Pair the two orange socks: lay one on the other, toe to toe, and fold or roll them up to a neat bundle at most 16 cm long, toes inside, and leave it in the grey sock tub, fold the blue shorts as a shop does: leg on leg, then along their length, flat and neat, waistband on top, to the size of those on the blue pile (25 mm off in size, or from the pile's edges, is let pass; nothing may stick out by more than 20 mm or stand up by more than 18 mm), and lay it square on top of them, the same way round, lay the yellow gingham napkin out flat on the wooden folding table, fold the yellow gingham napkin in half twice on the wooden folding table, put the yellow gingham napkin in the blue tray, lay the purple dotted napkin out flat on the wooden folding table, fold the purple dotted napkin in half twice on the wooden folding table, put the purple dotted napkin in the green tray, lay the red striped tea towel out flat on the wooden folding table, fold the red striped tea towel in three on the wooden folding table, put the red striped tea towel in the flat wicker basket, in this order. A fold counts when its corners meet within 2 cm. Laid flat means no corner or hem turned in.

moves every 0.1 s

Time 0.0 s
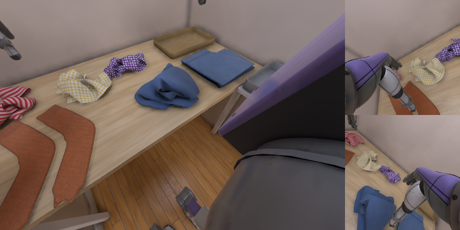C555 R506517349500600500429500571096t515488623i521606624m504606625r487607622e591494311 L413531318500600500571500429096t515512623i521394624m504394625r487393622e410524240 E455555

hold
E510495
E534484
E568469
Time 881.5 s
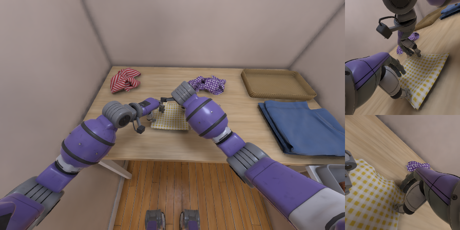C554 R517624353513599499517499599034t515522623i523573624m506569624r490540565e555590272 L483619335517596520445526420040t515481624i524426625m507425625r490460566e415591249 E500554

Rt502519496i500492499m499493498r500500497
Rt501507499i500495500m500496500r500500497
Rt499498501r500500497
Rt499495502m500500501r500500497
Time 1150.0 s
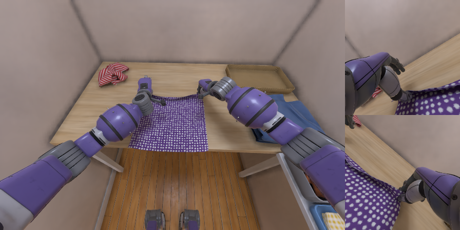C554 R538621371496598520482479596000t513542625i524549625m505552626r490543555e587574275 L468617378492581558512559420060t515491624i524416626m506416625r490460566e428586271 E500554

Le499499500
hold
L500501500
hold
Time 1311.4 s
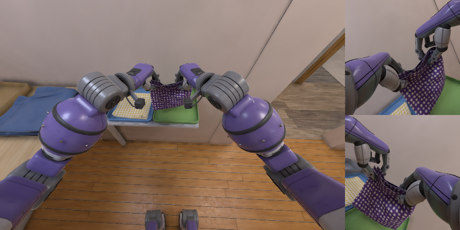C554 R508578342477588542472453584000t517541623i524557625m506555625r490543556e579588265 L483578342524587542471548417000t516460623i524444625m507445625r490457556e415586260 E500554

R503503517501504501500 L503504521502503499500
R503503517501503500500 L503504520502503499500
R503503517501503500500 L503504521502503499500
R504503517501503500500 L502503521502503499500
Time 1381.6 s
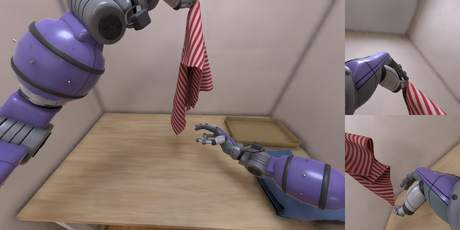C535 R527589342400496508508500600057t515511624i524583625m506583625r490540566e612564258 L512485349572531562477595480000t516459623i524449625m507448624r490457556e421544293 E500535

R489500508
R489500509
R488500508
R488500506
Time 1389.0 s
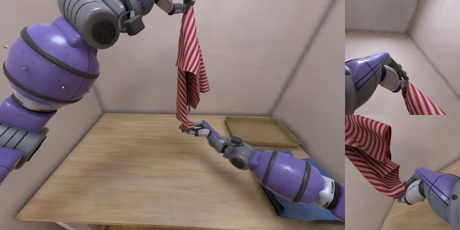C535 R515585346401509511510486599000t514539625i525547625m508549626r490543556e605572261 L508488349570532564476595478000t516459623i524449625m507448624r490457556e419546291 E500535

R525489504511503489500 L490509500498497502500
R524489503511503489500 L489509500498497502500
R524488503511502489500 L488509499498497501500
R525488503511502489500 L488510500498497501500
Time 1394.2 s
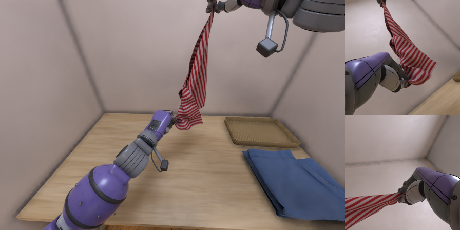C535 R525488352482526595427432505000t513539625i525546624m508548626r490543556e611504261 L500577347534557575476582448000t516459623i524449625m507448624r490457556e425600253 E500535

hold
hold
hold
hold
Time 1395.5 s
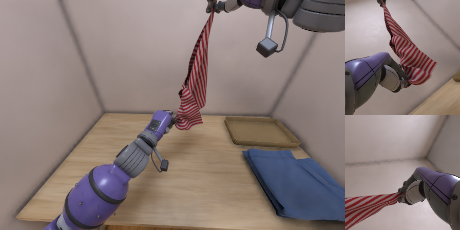C535 R525488352482526595427432505000t513539625i525546624m508548626r490543556e611504261 L500577347534557575476582448000t516459623i524449625m507448624r490457556e425600253 E500535

Lt500499499i499496500m500494500r500501504
L498500498t500518502i500483501m500480501r500502508
L497500497t500527502i501475500m500476501r500500507
L496500497i500480500m500480501r500501506
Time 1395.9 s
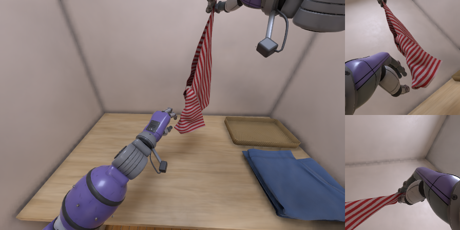C535 R525488352482526595427432505000t513539625i525546624m508548626r490543556e611504261 L499578346534557575476582448037t515479625i524428626m506426625r490458564e425600252 E500535

L497500497i500488499m500491500
L496499496499500499500
L495499495498499497500i500498500
L493498494497498494500
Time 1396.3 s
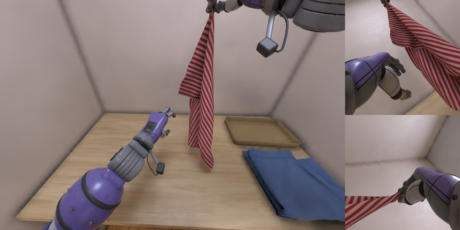C535 R525488352482526595427432505000t513539625i525546624m508548626r490543556e611504261 L497577344535558574479582446050t515486624i524421625m506421625r490460566e423600250 E500535

L492497492496498491500
L491496491495497488500
L490496491494497487500
L490495491493496487500
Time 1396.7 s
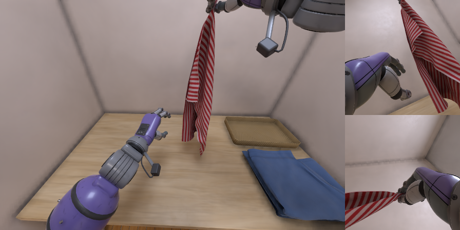C535 R525488352482526595427432505000t513539625i525546624m508548626r490543556e611504261 L493575340542556571496579439050t515486624i524421626m506421625r490460566e424603244 E500535

L489495490493496486500
L489495490493496486500
L490495491493497487500
L491495492493497486500
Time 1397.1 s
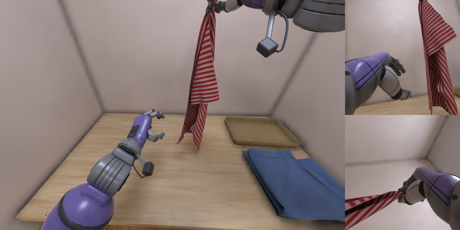C535 R525488352482526595427432505000t513539625i525546624m508548626r490543556e611504261 L489573335550554567515571431050t515486624i524421626m506421625r490460566e427606239 E500535

L492495492493496486500
L494495494493496486500e511505493
L497494496493496486500
L498494497494496487500
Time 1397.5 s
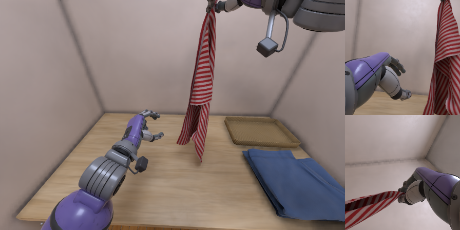C535 R525488352482526595427432505000t513539625i525546624m508548626r490543556e611504261 L487570333558550565533559426050t515486624i524421626m506421625r490460566e432608235 E500535

L498494497493497486500
L497494497493497486500
L498494497493496486500e510502501
L498494497493496486500e504500503
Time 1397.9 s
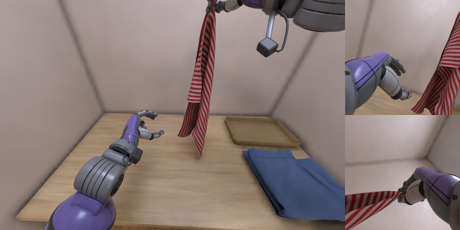C535 R525488352482526595427432505000t513539625i525546624m508548626r490543556e611504261 L486568332564543563547543423050t515486624i524421626m506421625r490460566e438609234 E500535

L498493497493496486500e501499505
L498494497493497487500e500499506
L498494497493497487500e499499506
L498494497494496486500e498499507
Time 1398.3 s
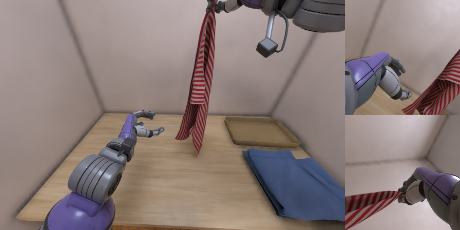C535 R525488352482526595427432505000t513539625i525546624m508548626r490543556e611504261 L486565330569536563558524422050t515486624i524421626m506421625r490460566e438609237 E500535

L498494497494496487500e498498507
L498496497494497489500e499499506
L499496498496499492500e499498505
L500498499498499496500e499499503
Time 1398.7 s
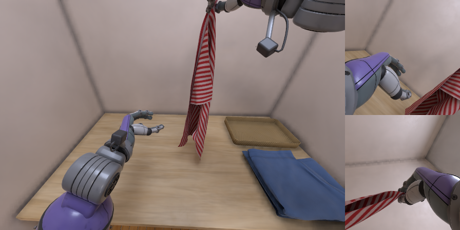C535 R525488352482526595427432505000t513539625i525546624m508548626r490543556e611504261 L485563329572530563563509423050t515486624i524421626m506421625r490460566e438608239 E500535

Le500500501
hold
hold
hold
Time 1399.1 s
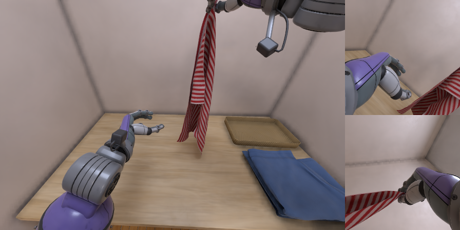C535 R525488352482526595427432505000t513539625i525546624m508548626r490543556e611504261 L485563329571530563564509424050t515486624i524421626m506421625r490460566e438608239 E500535

hold
hold
hold
hold
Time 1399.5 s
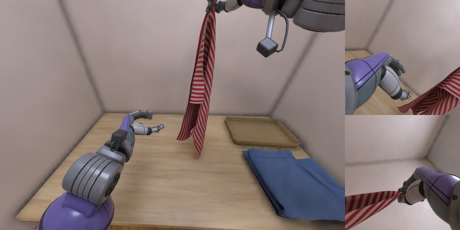C535 R525488352482526595427432505000t513539625i525546624m508548626r490543556e611504261 L485563329571530563564509424050t515486624i524421626m506421625r490460566e438608239 E500535

hold
hold
hold
hold
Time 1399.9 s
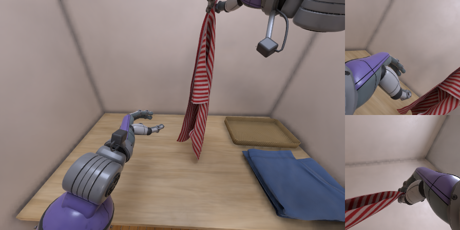C535 R525488352482526595427432505000t513539625i525546624m508548626r490543556e611504261 L485563329571530563564509424050t515486624i524421626m506421625r490460566e438608239 E500535

hold
hold
hold
hold
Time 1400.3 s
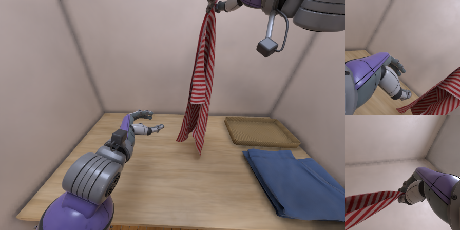C535 R525488352482526595427432505000t513539625i525546624m508548626r490543556e611504261 L485563329571530563564509424050t515486624i524421626m506421625r490460566e438608239 E500535

hold
hold
hold
hold
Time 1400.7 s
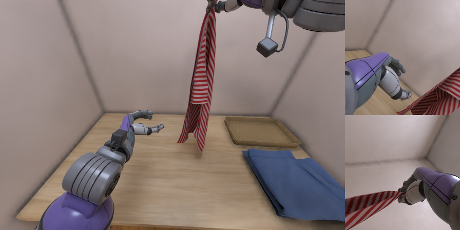C535 R525488352482526595427432505000t513539625i525546624m508548626r490543556e611504261 L485563329571530563564509424050t515486624i524421626m506421625r490460566e438608239 E500535

hold
hold
hold
hold
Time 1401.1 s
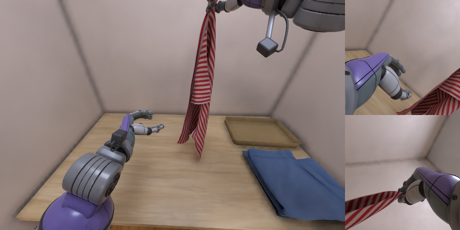C535 R525488352482526595427432505000t513539625i525546624m508548626r490543556e611504261 L485563329571530563564509424050t515486624i524421626m506421625r490460566e438608239 E500535

hold
hold
hold
hold
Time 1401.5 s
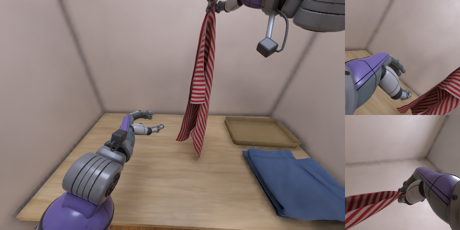C535 R525488352482526595427432505000t513539625i525546624m508548626r490543556e611504261 L485563329571530563564509424050t515486624i524421626m506421625r490460566e438608239 E500535

hold
hold
hold
hold
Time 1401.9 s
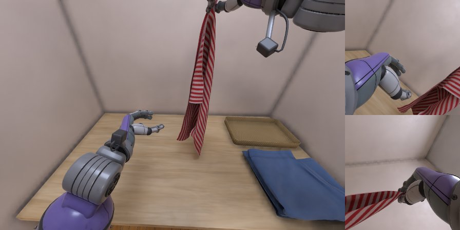C535 R525488352482526595427432505000t513539625i525546624m508548626r490543556e611504261 L485563329571530563564509424050t515486624i524421626m506421625r490460566e438608239 E500535

hold
hold
hold
hold
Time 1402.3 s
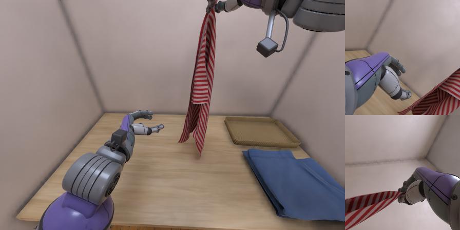C535 R525488352482526595427432505000t513539625i525546624m508548626r490543556e611504261 L485563329571530563564509424050t515486624i524421626m506421625r490460566e438608239 E500535

hold
hold
hold
hold
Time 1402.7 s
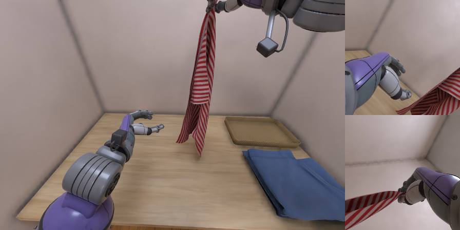C535 R525488352482526595427432505000t513539625i525546624m508548626r490543556e611504261 L485563329571530563564509424050t515486624i524421626m506421625r490460566e438608239 E500535

hold
hold
hold
hold
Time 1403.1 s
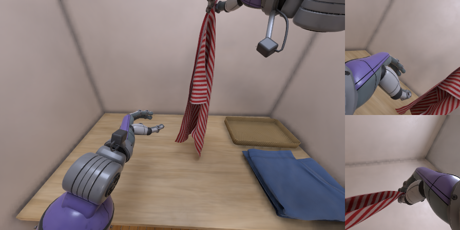C535 R525488352482526595427432505000t513539625i525546624m508548626r490543556e611504261 L485563329571530563564509424050t515486624i524421626m506421625r490460566e438608239 E500535

hold
hold
hold
hold
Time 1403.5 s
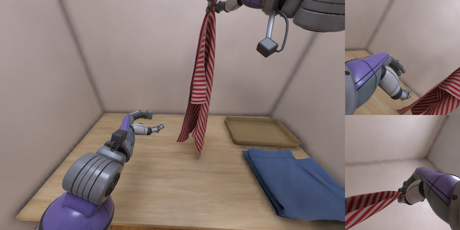C535 R525488352482526595427432505000t513539625i525546624m508548626r490543556e611504261 L485563329571530563564509424050t515486624i524421626m506421625r490460566e438608239 E500535

hold
hold
hold
hold
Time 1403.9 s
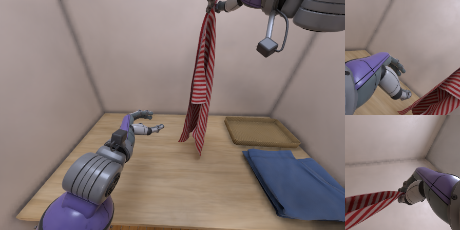C535 R525488352482526595427432505000t513539625i525546624m508548626r490543556e611504261 L485563329571530563564509424050t515486624i524421626m506421625r490460566e438608239 E500535

hold
hold
hold
hold
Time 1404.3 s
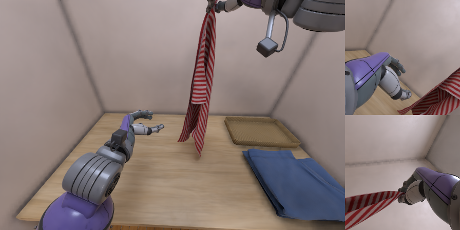C535 R525488352482526595427432505000t513539625i525546624m508548626r490543556e611504261 L485563329571530563564509424050t515486624i524421626m506421625r490460566e438608239 E500535

hold
hold
hold
hold
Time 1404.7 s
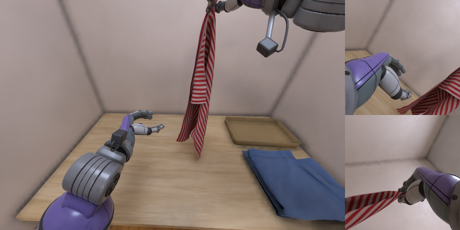C535 R525488352482526595427432505000t513539625i525546624m508548626r490543556e611504261 L485563329571530563564509424050t515486624i524421626m506421625r490460566e438608239 E500535

hold
hold
hold
hold
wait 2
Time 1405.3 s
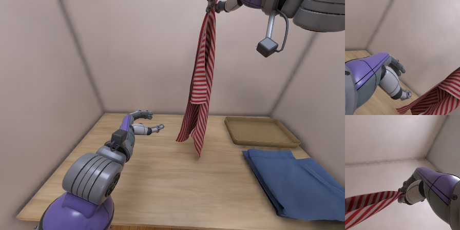C535 R525488352482526595427432505000t513539625i525546624m508548626r490543556e611504261 L485563329571530563564509424050t515486624i524421626m506421625r490460566e438608239 E500535

hold
hold
hold
hold
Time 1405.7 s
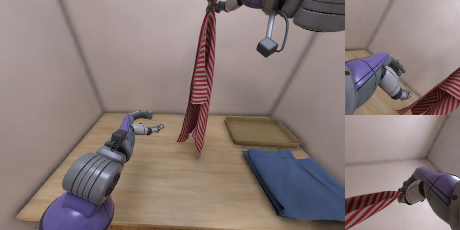C535 R525488352482526595427432505000t513539625i525546624m508548626r490543556e611504261 L485563329571530563564509424050t515486624i524421626m506421625r490460566e438608239 E500535

hold
hold
hold
hold
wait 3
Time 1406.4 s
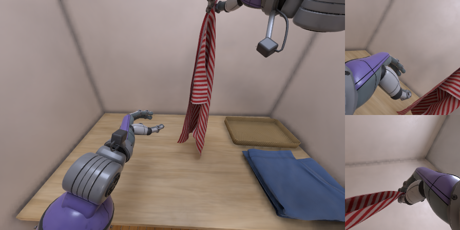C535 R525488352482526595427432505000t513539625i525546624m508548626r490543556e611504261 L485563329571530563564509424050t515486624i524421626m506421625r490460566e438608239 E500535

hold
hold
hold
hold
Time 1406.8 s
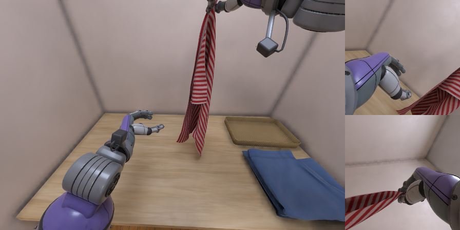C535 R525488352482526595427432505000t513539625i525546624m508548626r490543556e611504261 L485563329571530563564509424050t515486624i524421626m506421625r490460566e438608239 E500535

hold
hold
hold
hold
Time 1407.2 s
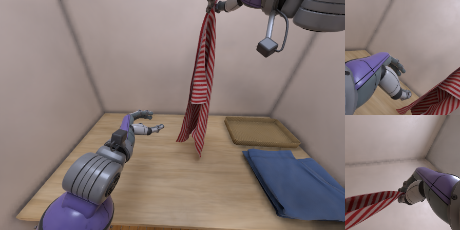C535 R525488352482526595427432505000t513539625i525546624m508548626r490543556e611504261 L485563329571530563564509424050t515486624i524421626m506421625r490460566e438608239 E500535

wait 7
R500500500501501497500
R501500500502502493500
R501500501503503489500e497492498
R501500501504504487500e497492498
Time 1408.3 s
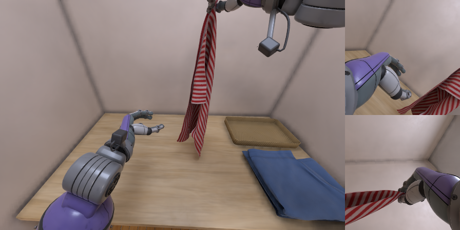C535 R526488352487525596421438505000t513539625i525546624m508549626r490543556e610502260 L485563329571530563564509424050t515486624i524421626m506421625r490460566e438608239 E500535

R501500502505504486500e496490498
R500500501505504485500e495488498
R500500501505505484500e494489498
R500501501505505485500e495490498
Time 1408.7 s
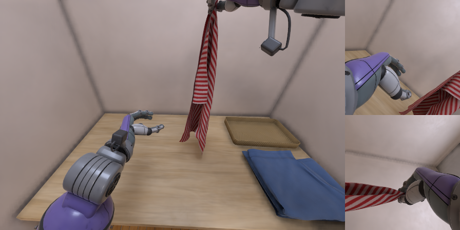C535 R526488353498519598410457506000t513539625i525546624m508549626r490543556e608498259 L485563329571530563564509424050t515486624i524421626m506421625r490460566e438608239 E500535

R501501502504504485500e495491499
R500499501505504485500e495491500
R501502502505505485500e495494501
R500501501505505485500e495494501
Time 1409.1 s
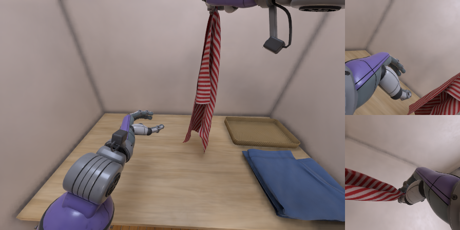C535 R527488354508510599403477510000t513539625i525546624m508549626r490543556e606494259 L485563329571530563564509424050t515486624i524421626m506421625r490460566e438608239 E500535

R500501502504504485500e495495502
R501500502504504485500e495495502
R501501502503505485500e495495502
R500501501502505485500e493493502
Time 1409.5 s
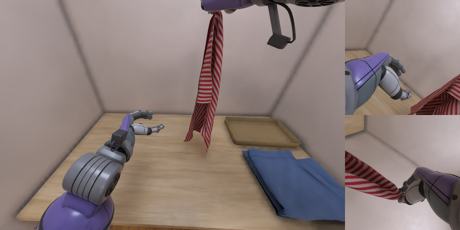C535 R528488354516502599401498516000t513539625i525546624m508549626r490543556e604492260 L485563329571530563564509424050t515486624i524421626m506421625r490460566e438608239 E500535

R500500501500506486500e492491502
R501500501499506486500e490490502
R500500501498506485500e489490503
R501501502497506485500e489491505
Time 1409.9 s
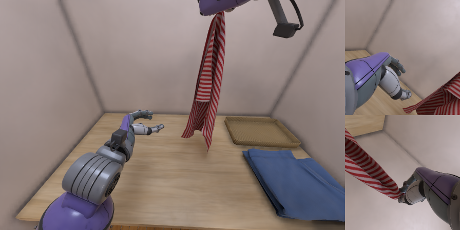C535 R528488355524498597405519524000t513539625i525546624m508549626r490543556e600488261 L485562329571530563564509424050t515486624i524421626m506421625r490460566e438608239 E500535

R500500502497506485500e488492507
R500500502498507485500e488494508
R500501502498507486500e488496508
R500500501498506485500e487496509
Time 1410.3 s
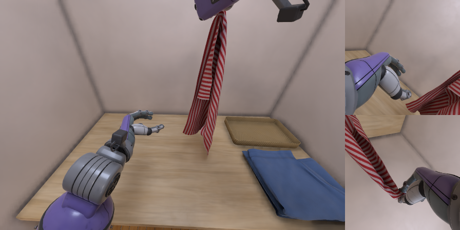C535 R529488355533495594414540532000t512539625i525546624m508549626r490543556e595486264 L485563329571530563564509424050t515486624i524421626m506421625r490460566e438608239 E500535

R501500502498506485500e488497510
R501500502498507485500e487497511
R500501502498507485500e486498511
R500501502498506485500e486499511
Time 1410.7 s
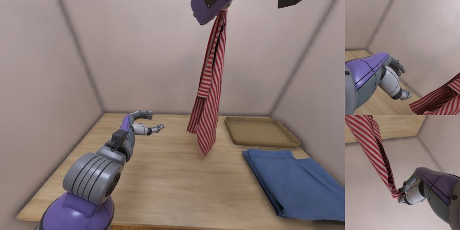C535 R529488356540490591429559538000t513539625i525546624m508549626r490543556e590485269 L485563329571530563564509424050t515486624i524421626m506421625r490460566e438608239 E500535

R501500502498506486500e487500511
R501500502498506486500e487501511
R501501501498505488500e488501509
R500501501499504492500e491501506
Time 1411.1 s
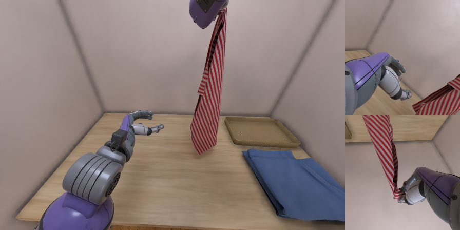C535 R530488357544484588445573541000t513539625i525546624m508549626r490543556e585485273 L485563329571530563564509424050t515486624i524421626m506421625r490460566e438608239 E500535

R500500500500503496500e495500504
hold
R500499500500500500500
R500501500
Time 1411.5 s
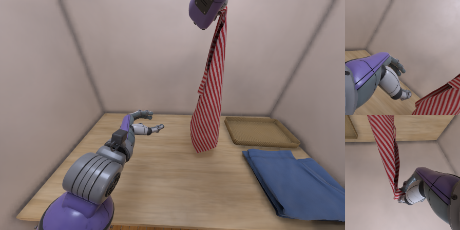C535 R530488357546482587449575542000t513539625i525546624m508549626r490543556e583485274 L485563329571530563564509424050t515486624i524421626m506421625r490460566e438608239 E500535

hold
hold
hold
hold
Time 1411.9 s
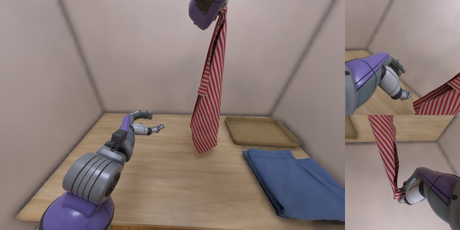C535 R530488357545483587449575542000t513539625i525546624m508549626r490543556e583485274 L485563329571530563564509424050t515486624i524421626m506421625r490460566e438608239 E500535

hold
hold
hold
hold
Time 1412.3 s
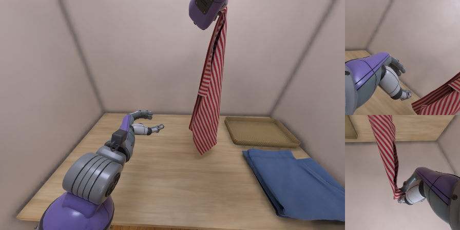C535 R530488357545483587449575542000t513539625i525546624m508549626r490543556e583485274 L485563329571530563564509424050t515486624i524421626m506421625r490460566e438608239 E500535

hold
hold
hold
hold
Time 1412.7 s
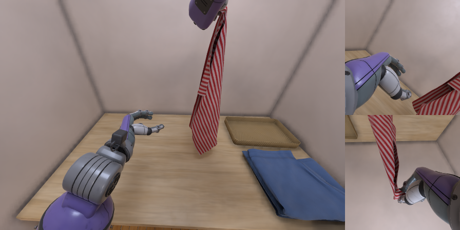C535 R530488357545483587449575542000t513539625i525546624m508549626r490543556e583485274 L485563329571530563564509424050t515486624i524421626m506421625r490460566e438608239 E500535

hold
hold
hold
hold
